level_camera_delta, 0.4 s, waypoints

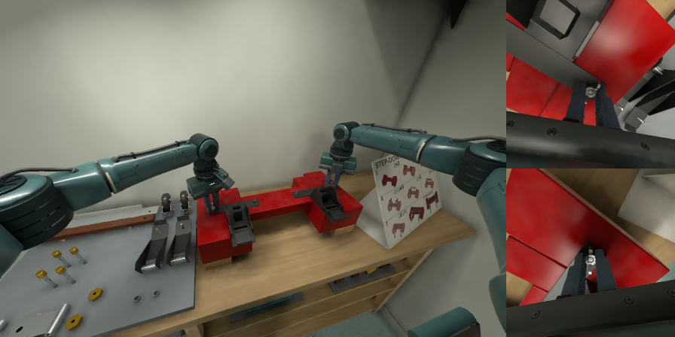R 294 384 517, 0 100 1, 90 1 -43, 14. L -129 384 398, -1 100 0, -79 -1 -61, 14. Base. Head -15 31. Camera 526, 0 52 86, 100 0 0

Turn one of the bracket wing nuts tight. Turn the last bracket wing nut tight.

R501500500500613501486 L501500500500612500486 B500500500
